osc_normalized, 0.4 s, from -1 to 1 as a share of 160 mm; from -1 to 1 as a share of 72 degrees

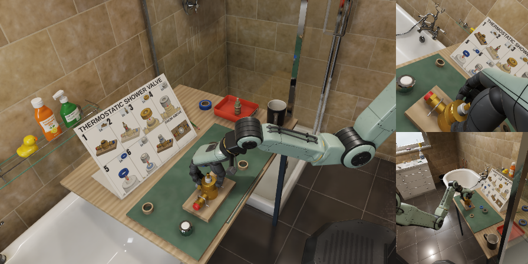R 641 292 919, 1 1 -100, 100 -3 1, 42, tips 17 24 149, 32 84 150, 7 85 150, -14 52 67. Camera 342 872 1691, 36 -67 -65, -91 -41 -9

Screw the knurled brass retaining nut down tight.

[0.000, 0.000, 0.000, 0.000, 0.000, 0.000, 0.13, 0.004, -0.032, 0.001, -0.001, 0.038, 0.001, 0.000, 0.033, 0.002, 0.000, -0.001, 0.007]
